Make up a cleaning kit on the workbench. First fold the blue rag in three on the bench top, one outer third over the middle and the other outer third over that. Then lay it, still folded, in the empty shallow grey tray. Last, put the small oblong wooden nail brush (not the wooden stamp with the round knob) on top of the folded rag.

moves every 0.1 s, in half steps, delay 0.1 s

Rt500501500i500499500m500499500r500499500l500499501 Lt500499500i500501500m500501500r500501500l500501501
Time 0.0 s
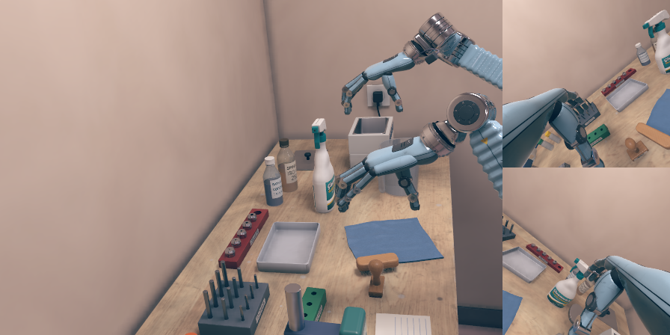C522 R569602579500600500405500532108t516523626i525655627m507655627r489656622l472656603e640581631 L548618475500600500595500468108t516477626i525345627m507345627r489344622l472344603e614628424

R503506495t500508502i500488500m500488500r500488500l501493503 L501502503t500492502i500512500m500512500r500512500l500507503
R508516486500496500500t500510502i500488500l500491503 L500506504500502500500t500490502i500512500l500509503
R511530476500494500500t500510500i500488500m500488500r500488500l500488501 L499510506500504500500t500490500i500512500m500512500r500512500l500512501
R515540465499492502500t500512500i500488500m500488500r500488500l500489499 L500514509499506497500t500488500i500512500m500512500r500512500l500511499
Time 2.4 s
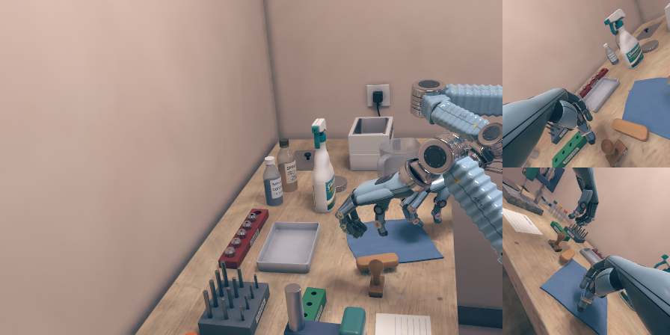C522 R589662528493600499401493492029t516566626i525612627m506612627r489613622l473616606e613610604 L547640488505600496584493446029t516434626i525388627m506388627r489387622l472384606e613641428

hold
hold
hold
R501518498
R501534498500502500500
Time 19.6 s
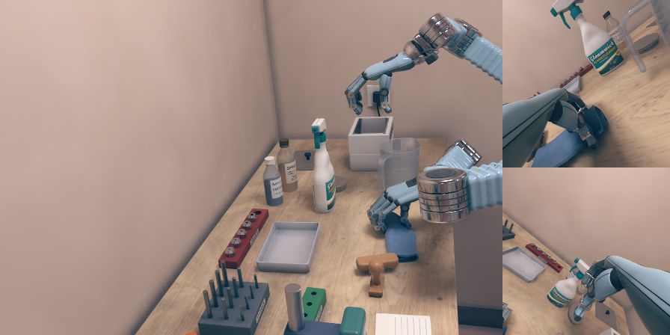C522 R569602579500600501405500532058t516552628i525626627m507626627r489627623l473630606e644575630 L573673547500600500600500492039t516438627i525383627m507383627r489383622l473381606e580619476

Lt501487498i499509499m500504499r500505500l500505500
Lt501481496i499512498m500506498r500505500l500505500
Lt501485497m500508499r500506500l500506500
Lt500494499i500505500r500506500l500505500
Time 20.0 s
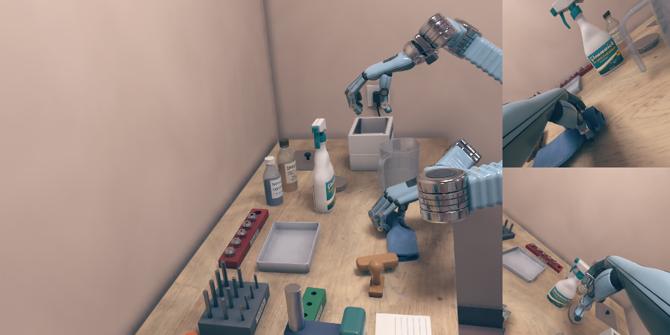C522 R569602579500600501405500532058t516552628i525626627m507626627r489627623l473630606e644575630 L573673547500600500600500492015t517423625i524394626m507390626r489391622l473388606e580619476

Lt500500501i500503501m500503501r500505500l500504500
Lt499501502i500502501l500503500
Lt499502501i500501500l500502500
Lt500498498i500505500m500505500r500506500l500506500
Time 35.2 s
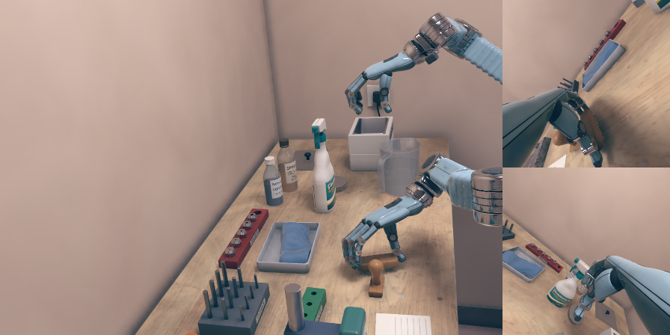C522 R569602579500600501405500532058t516552628i525626627m507626627r489627623l473630606e644575630 L552669503501595469600500503092t516466629i525357628m506358628r489363622l472360606e593606445

L501478498
L501454498
L500434500
L499424502
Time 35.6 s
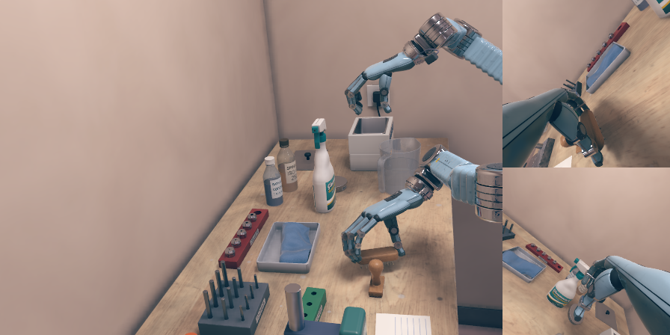C522 R569602579500600501405500532058t516552628i525626627m507626627r489627623l473630606e644575630 L552661503501595469600500503091t516465630i525357628m506358628r489363622l472360606e595602444

L495420504500504500500
L491426509500512500500
L481446515500522500500e520476484
L471468520500530500500e521480482
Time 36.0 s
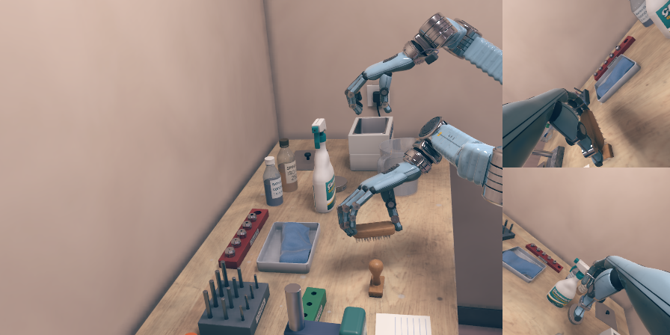C522 R569602579500600501405500532058t516552628i525626627m507626627r489627623l473630606e644575630 L549646505498595469600500493091t516465630i525357628m506358628r489363622l472360606e599595441

L467484523500534500500e518496480
L467492523500536500500e517500482
L468496521502536501500e517502482
L468496521502536501500
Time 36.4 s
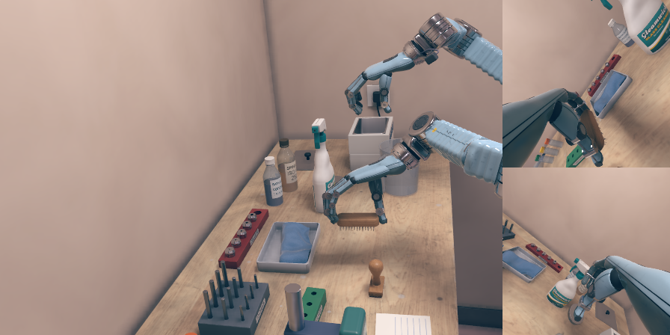C522 R569602579500600501405500532058t516552628i525626627m507626627r489627623l473630606e644575630 L541643510491595470594499467091t516465630i525357628m506358628r489363622l472360606e602595437

L467498523501538503500
L467498523501536503500
L466498520502536501500
L466498520502536501500
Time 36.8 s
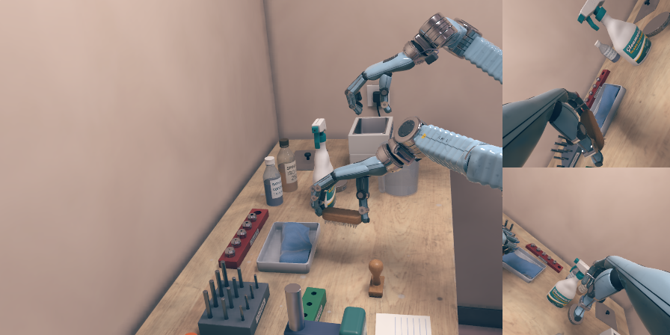C522 R569602579500600500405500532058t516552628i525626627m507626627r489627623l473630606e644575630 L533642516482595474581499442091t516465630i525357628m506358628r489363622l472360606e604596436

L468500521502536501500
L468500521502536501500
L466502520500536500500
L468506521500534500500
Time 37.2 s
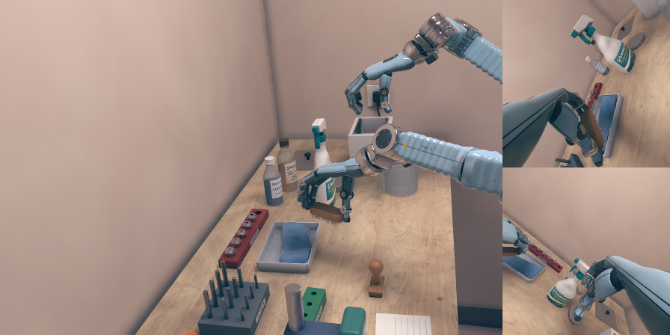C522 R569602579500600501405500532058t516552628i525626627m507626627r489627623l473630606e644575630 L526642521476595480562499421091t516465630i525358628m506358628r489363622l472360606e601597438

L469510520502532501500
L470510518502530501500
L471512516502528501500
L473514517500528500500e471520528
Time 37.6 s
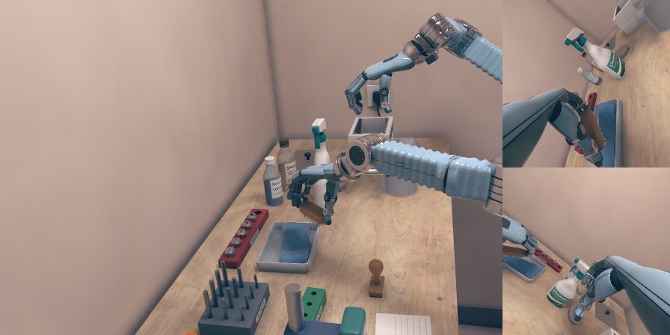C522 R569602579500600501405500532058t516552628i525626627m507626627r489627623l473630606e644574630 L519644525472595487541500409091t516465630i525358628m506358628r489363622l472360606e596602442

L472516519499530502500e469522536
L472514519501530503500
L473516517501528503500
L471514516499528502500
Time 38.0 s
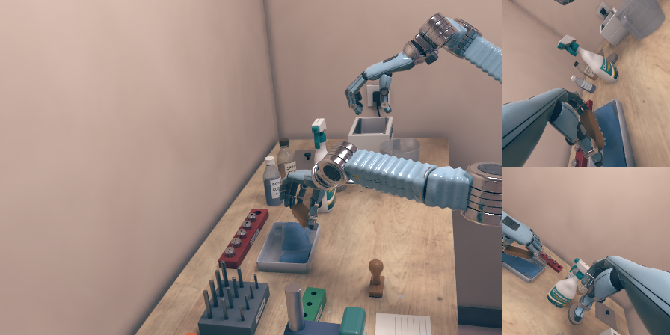C522 R569602579500600501405500532058t516552628i525626627m507626627r489627623l473630606e644575630 L512648530470595494519500402091t516465630i525358628m506358628r489363622l472360606e589608451

L470514518500528500500
L473514517500528500500i499510501
L479512514499522502500
L485508510499514502500
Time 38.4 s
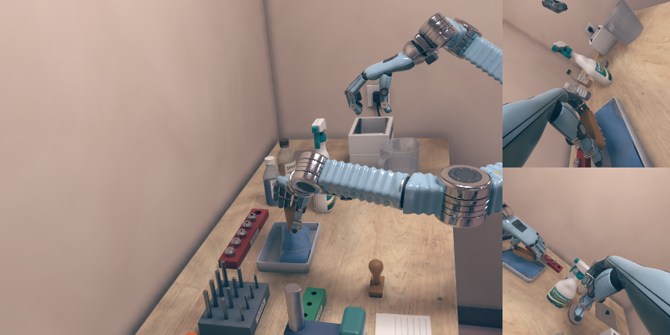C522 R569602579500600501405500532058t516552628i525626627m507626627r489627623l473630606e644575630 L506651534469595501498501400091t516466629i525358628m506358628r489363622l472360606e582614466

L493504505499508502500
hold
hold
hold
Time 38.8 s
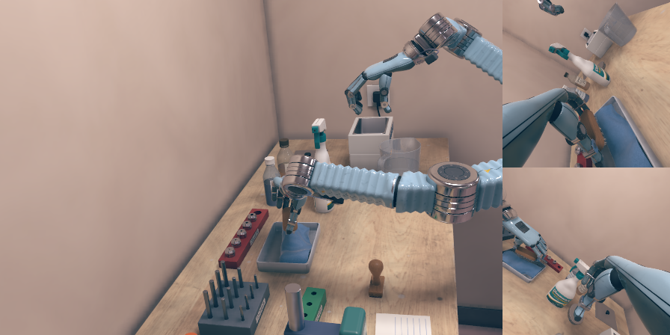C522 R569602579500600501405500532058t516552628i525626627m507626627r489627623l473630606e644574630 L505652534469595502494500400091t516466629i525358628m506358628r489363622l472360606e581614470

hold
L501516498
L502532496
L502534496
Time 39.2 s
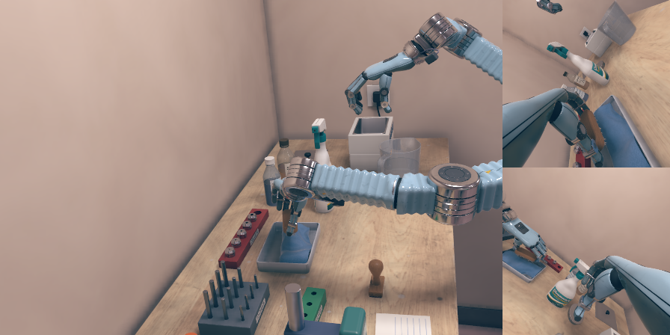C522 R569602579500600500405500532058t516552628i525626627m507626627r489627623l473630606e644575630 L505655534469595502494500400091t516466629i525358628m506358628r489363622l472360606e581616469

L501530498
L503526499
L503524499
L500522500
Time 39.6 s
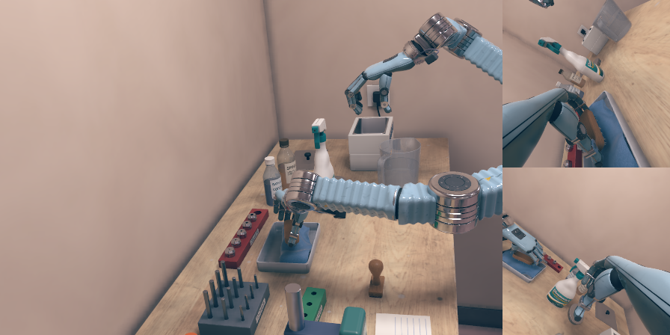C522 R569602579500600501405500532058t516552628i525626627m507626627r489627623l473630606e644575630 L505662533469595502494500400091t516466629i525358628m506358628r489363622l472360606e582620468

L502520501t500494500i499507501m500504500
L502510501t500498500i500502500m500501500
Lt500499500i500499500m500499500r500499500l500499500
Lt501498499i500497500m500497500r500496500l500497500
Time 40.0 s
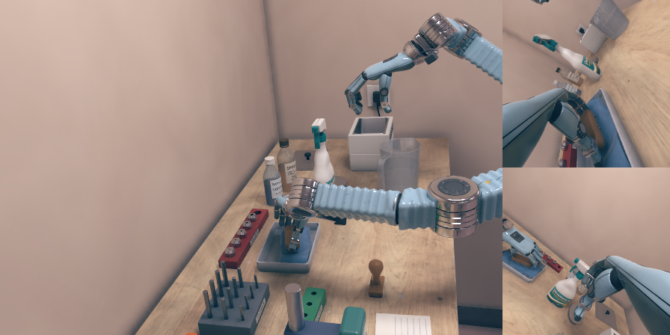C522 R569602579500600501405500532058t516552628i525626627m507626627r489627623l473630606e644575630 L505664534469595502494500400094t516467629i525357627m506357628r489363622l472360606e582621468

L500500500t500503499i500495500m500495500r500494500l500495500
Lt500507498i500489500m500490499r500487500l500487498
Lt500509498m500490499r500490500l499485494
Lt500509498i500496500m500494500r500491500l500494498
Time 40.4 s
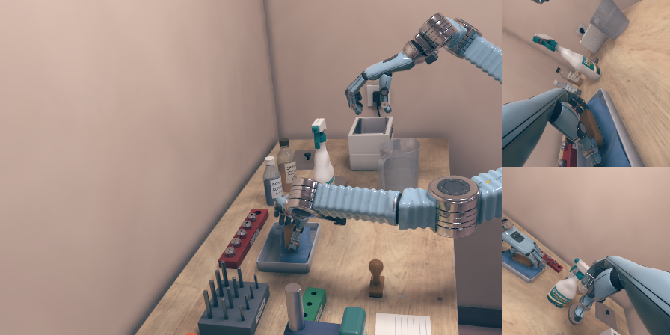C522 R569602579500600501405500532058t516552628i525626627m507626627r489627623l473630606e644575630 L505665534469595502494500400108t516474627i525346627m506347627r489350623l472345604e582621468

Lt500503499m500499500r500495500
hold
Lt500498501
hold
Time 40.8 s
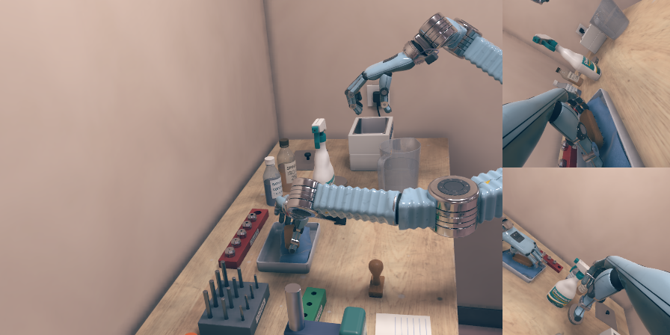C522 R569602579500600501405500532058t516552628i525626627m507626627r489627623l473630606e644575630 L505665534469595502494500400108t516476627i525346627m506346627r489346623l472345604e582621468

hold
hold
hold
hold
L502480501
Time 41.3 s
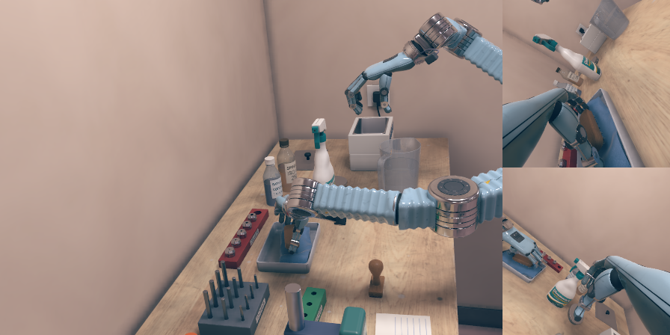C522 R569602579500600501405500532058t516552628i525626627m507626627r489627623l473630606e644575630 L505665534469595502494500400108t516476627i525346627m506346627r489346623l472345604e582621468

L502462501
L503450499e497468501
L503446499
L503442495
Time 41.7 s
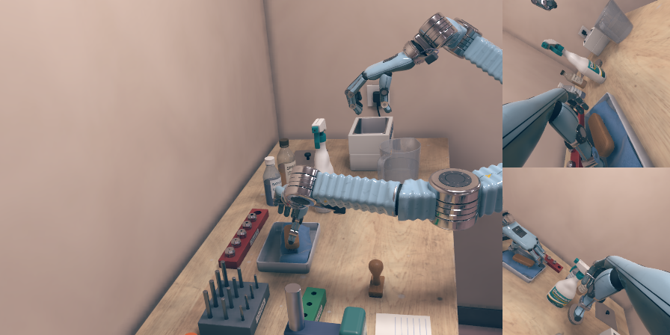C522 R569602579500600501405500532058t516552628i525626627m507626627r489627623l473630606e644574630 L506654534469595502494500400108t516476627i525346627m506346627r489346623l472345604e582615468

L509444487
L521442473
L530438462
L534442455
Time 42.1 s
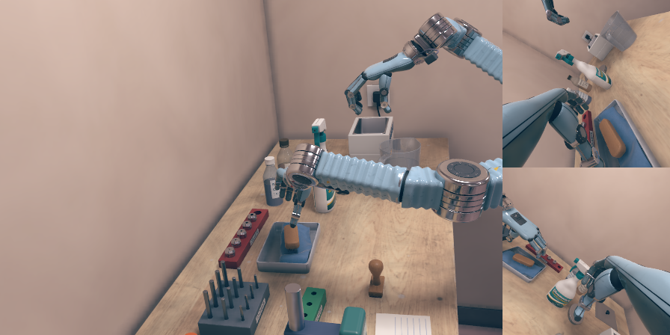C522 R569602579500600500405500532058t516552628i525626627m507626627r489627623l473630606e644574630 L510641528468595502495500400108t516476627i525346627m506346627r489346623l472345604e584609461

L534450455e524470452
L529462463
L521474475
L508486489
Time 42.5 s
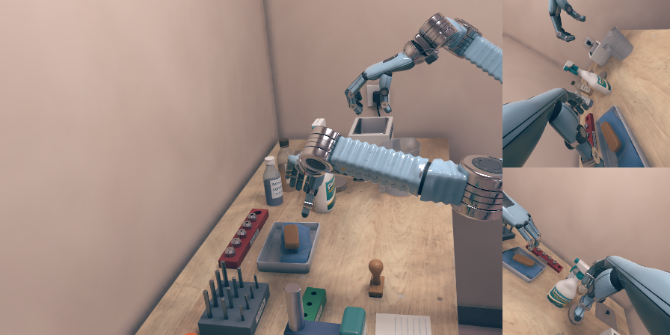C522 R569602579500600500405500532058t516552628i525626627m507626627r489627623l473630606e644574630 L516633520468595502495500400108t516476627i525346627m506346627r489346623l472345604e589605452

R500500500
hold
L502500501
hold
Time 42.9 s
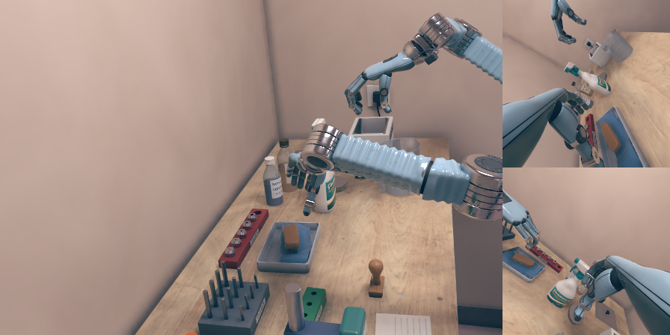C522 R569602579500600501405500532058t516552628i525626627m507626627r489627623l473630606e644574630 L516632520469595502494500400108t516476627i525346627m506346627r489346623l472345604e589604452

hold
hold
hold
hold
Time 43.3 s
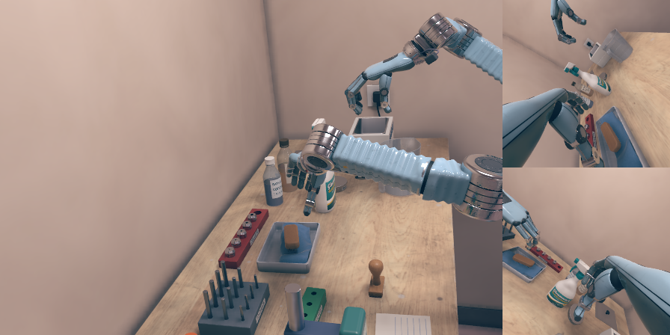C522 R569602579500600501405500532058t516552628i525626627m507626627r489627623l473630606e644574630 L516632520469595502494500400108t516476627i525346627m506346627r489346623l472345604e589604452

hold
hold
hold
hold
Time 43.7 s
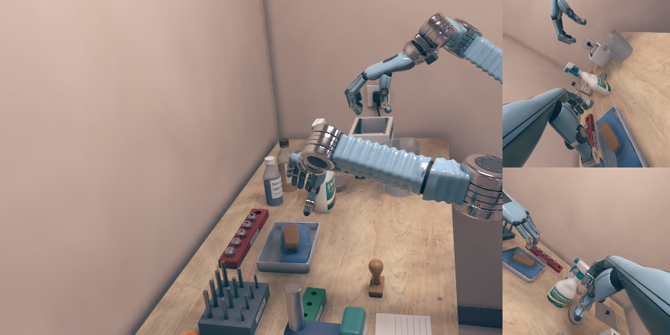C522 R569602579500600501405500532058t516552628i525626627m507626627r489627623l473630606e644574630 L516632520469595502494500400108t516476627i525346627m506346627r489346623l472345604e589604452

done
